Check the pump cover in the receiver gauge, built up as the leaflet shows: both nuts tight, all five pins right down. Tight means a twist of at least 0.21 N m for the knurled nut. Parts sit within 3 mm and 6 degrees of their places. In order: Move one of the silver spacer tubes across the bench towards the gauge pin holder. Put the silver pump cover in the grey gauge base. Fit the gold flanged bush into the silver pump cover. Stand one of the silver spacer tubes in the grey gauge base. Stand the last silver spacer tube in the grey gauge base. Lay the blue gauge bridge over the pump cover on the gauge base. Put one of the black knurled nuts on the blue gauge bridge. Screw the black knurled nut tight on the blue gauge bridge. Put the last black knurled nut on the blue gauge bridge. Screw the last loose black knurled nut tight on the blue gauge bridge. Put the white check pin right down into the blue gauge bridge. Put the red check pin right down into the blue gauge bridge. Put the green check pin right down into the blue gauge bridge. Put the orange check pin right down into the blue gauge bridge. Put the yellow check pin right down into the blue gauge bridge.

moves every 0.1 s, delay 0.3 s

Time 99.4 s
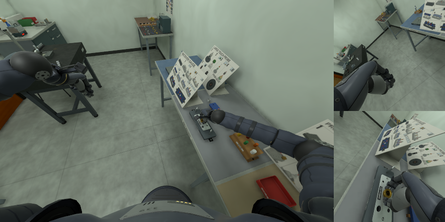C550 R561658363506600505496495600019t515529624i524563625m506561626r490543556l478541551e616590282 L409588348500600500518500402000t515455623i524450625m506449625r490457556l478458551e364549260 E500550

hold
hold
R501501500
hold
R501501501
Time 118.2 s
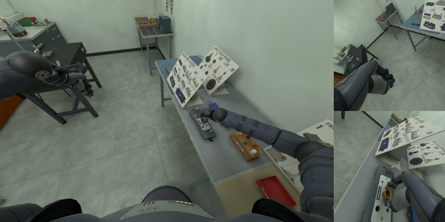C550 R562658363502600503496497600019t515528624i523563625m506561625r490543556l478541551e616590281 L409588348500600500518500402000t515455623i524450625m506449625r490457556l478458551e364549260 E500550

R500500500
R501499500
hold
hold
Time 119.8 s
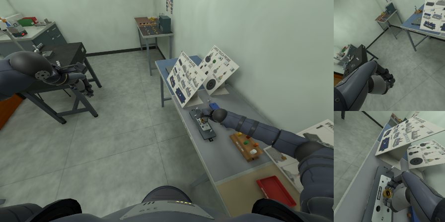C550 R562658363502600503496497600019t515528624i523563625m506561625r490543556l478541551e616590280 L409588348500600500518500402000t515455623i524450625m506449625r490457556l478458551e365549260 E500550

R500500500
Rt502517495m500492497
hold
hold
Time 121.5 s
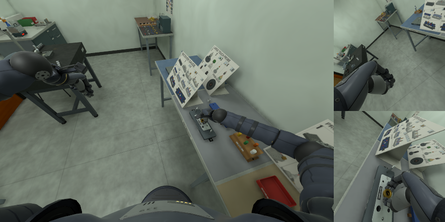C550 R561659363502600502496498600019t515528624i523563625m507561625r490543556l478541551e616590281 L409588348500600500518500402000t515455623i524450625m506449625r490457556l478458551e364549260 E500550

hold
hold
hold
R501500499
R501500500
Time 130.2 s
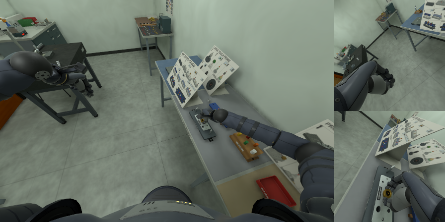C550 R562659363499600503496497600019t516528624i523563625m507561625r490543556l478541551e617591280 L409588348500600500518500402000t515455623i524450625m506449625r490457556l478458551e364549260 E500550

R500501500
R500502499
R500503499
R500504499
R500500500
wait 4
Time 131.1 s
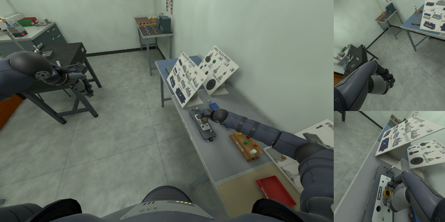C550 R561659363499600503496497600019t516528624i523563625m507561625r490543556l478541551e617591280 L409588348500600500518500402000t515455623i524450625m506449625r490457556l478458551e364549260 E500550

hold
Rt500517495
hold
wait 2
R499501500
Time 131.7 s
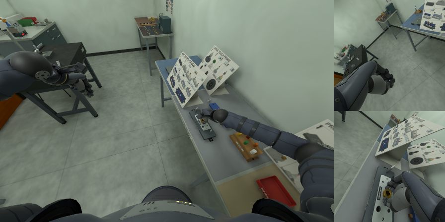C550 R561659363499600503496497600019t516528624i523563625m507561625r490543556l478541551e617591280 L409588348500600500518500402000t515455623i524450625m506449625r490457556l478458551e365549260 E500550

hold
R500501499
hold
R501501499
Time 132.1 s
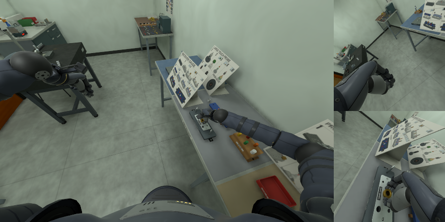C550 R561659363499600503496497600019t515528624i523563625m507561625r490543556l478541551e617591280 L409588348500600500518500402000t515455623i524450625m506449625r490457556l478458551e365549260 E500550

R501501500
hold
hold
hold
hold
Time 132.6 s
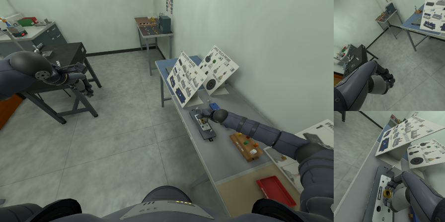C550 R561659363499600503496497600019t515528624i523563625m507561625r490543556l478541551e617591280 L409588349501600500518500402000t515455623i524450625m506449625r490457556l478458551e365549260 E500550

R501502500
R501503500
R501504500
R501505500
R501500500
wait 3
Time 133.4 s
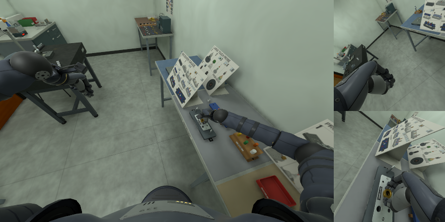C550 R562659363499600503496497600019t515528624i523563625m507561625r490543556l478541551e617591280 L409588349501600501518500402000t515455623i524450625m506449625r490457556l478458551e365549260 E500550

hold
hold
R499500501
R499501502
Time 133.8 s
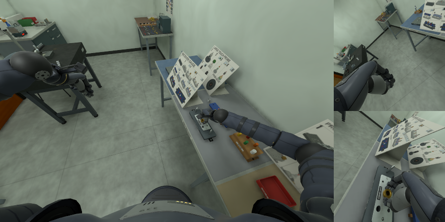C550 R562659363499600503496497600019t515528624i523563625m507561625r490543556l478541551e617591280 L409588348500600500518500402000t515455623i524450625m506449625r490457556l478458551e365549260 E500550

R499501501
Rt503517495
R500501500
R501501499
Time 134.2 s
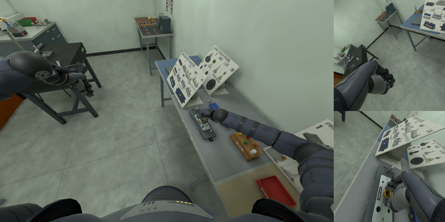C550 R561659363499600503496497600019t514528624i523562625m507561625r490543556l478541551e616591280 L409588349500600501518500402000t515455623i524450625m506449625r490457556l478458551e364549260 E500550

hold
R501501500
hold
R500501501
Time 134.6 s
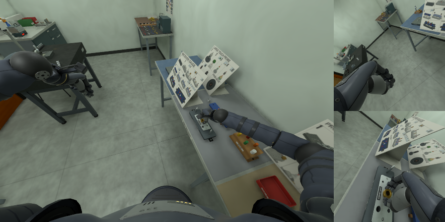C550 R562659363499600503496497600019t515528624i523562625m507561625r490543556l478541551e617591280 L409588348500600500518500402000t515455623i524450625m506449625r490457556l478458551e364549260 E500550

hold
R500502500
hold
hold
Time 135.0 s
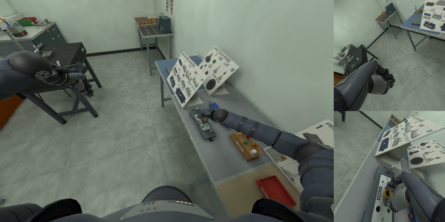C550 R562659363499600503496497600019t515528624i523562625m507561625r490543556l478541551e617591280 L409588349500600500518500402000t515455623i524450625m506449625r490457556l478458551e365549260 E500550

hold
R500503500
R500504500
R500505500
hold
R500500501
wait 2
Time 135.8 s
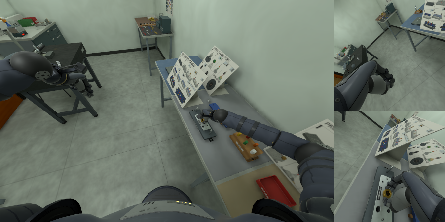C550 R562659364499600503496497600019t515528624i523562625m507561625r490543556l478541551e617591280 L409588349501600501518501402000t515455623i524450625m506449625r490457556l478458551e365549260 E500550

hold
hold
hold
R500500500
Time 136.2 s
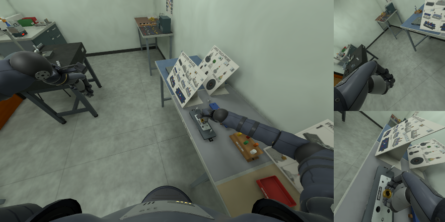C550 R562659363499600503496497600019t516528624i523562625m507561625r490543556l478541551e616591280 L409588348500600500518500402000t515455623i524450625m506449625r490457556l478458551e364549260 E500550

R500499500
R500497500
R500496500
R500496500t501518495
hold
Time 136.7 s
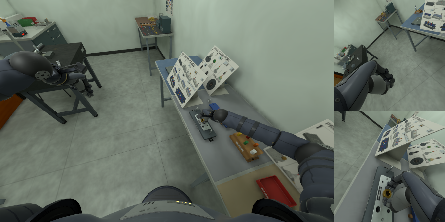C550 R562658363499600503496497600019t516528624i523562625m507561625r490543556l478541551e616591280 L409588348500600500518500402000t515455623i524450625m506449625r490457556l478458551e364549260 E500550

R499499500
R499501499
hold
R500501500
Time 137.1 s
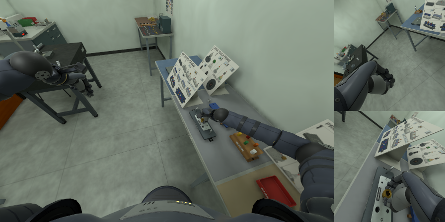C550 R561657363499600503496497600019t515528624i523562625m507561625r490543556l478541551e617590280 L409588348500600500518500402000t515455623i524450625m506449625r490457556l478458551e364549260 E500550

R501501500
R501502500
hold
R500502500
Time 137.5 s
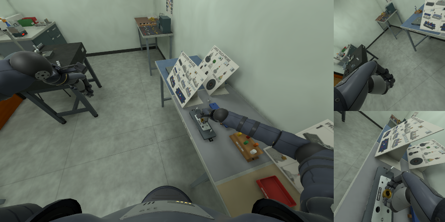C550 R561658363499600503496497600019t515528624i523562625m507561625r490543556l478541551e617591280 L409588348500600500518500402000t515455623i524450625m506449625r490457556l478458551e364549260 E500550

hold
R499501500
R499502500
R500503500
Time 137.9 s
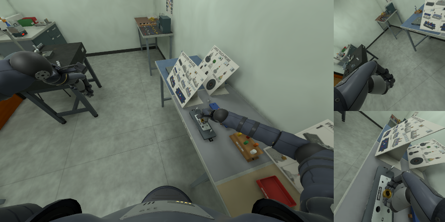C550 R562658363499600503496497600019t515528624i523562625m507561625r490543556l478541551e617591279 L409588348500600500518500402000t515455623i524450625m506449625r490457556l478458551e364549260 E500550

R500500500
hold
hold
hold
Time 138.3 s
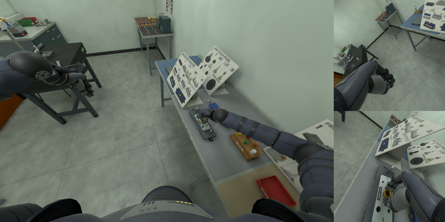C550 R561659364499600503496497600019t515528624i523562625m507561625r490543556l478541551e616591280 L409588349500600501518500402000t515455623i524450625m506449625r490457556l478458551e365549260 E500550

hold
hold
hold
hold
hold
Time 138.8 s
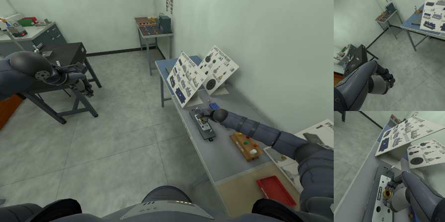C550 R561659363499600503496497600019t515528624i523562625m507561625r490543556l478541551e616591280 L409588348500600500518500402000t515455623i524450625m506449625r490457556l478458551e364549260 E500550

R501500500
hold
R500500501
hold
R499501500
hold
R499501499
hold
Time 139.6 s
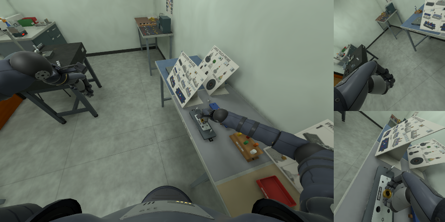C550 R562659364499600503496497600019t515528624i523562625m507561625r490543556l478541551e616591280 L409588348500600500518500402000t515455623i524450625m506449625r490457556l478458551e364549260 E500550

R500501500
hold
hold
hold
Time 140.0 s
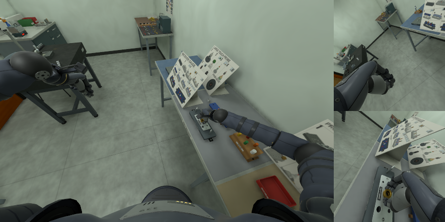C550 R561659363499600503496497600019t515528624i523562625m507561625r490543556l478541551e616591280 L409588348500600500518500402000t515455623i524450625m506449625r490457556l478458551e364549260 E500550

R501502500
R501503500
R501504500
R501505499
R500500500
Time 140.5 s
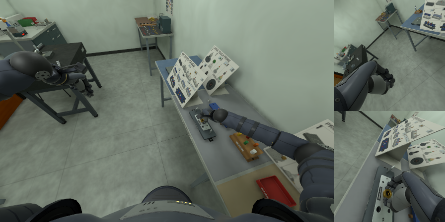C550 R561659363499600503496497600019t515528624i523562625m507561625r490543556l478541551e616591280 L409588349500600500518500402000t515455623i524450625m506449625r490457556l478458551e365549260 E500550

hold
hold
hold
hold
hold
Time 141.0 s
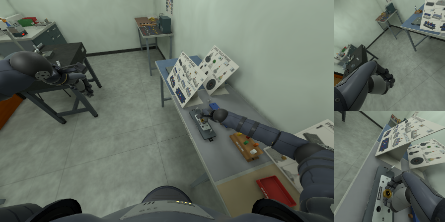C550 R561659363499600503496497600019t515528624i523562625m507561625r490543556l478541551e616591280 L409588348500600500518500402000t515455623i524450625m506449625r490457556l478458551e364549260 E500550

R501500500
hold
R501501500
hold
hold
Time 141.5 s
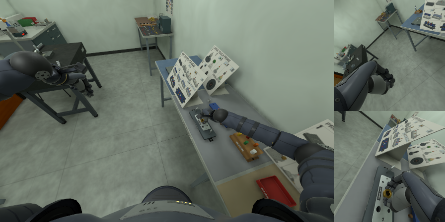C550 R562659363499600503496497600019t515528624i523562625m507561625r490543556l478541551e616591280 L409588348500600500518500402000t515455623i524450625m506449625r490457556l478458551e364549260 E500550

R500501501
hold
R499502501
R499502500
hold
R500502500
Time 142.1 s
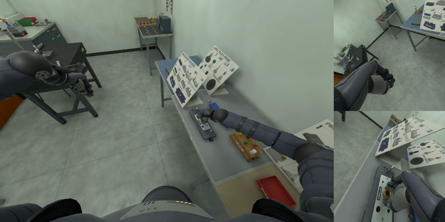C550 R562659364499600503496497600019t515528624i523562625m507561625r490543556l478541551e616591280 L409588349500600501518500402000t515455623i524450625m506449625r490457556l478458551e365549260 E500550

hold
hold
hold
R500504500
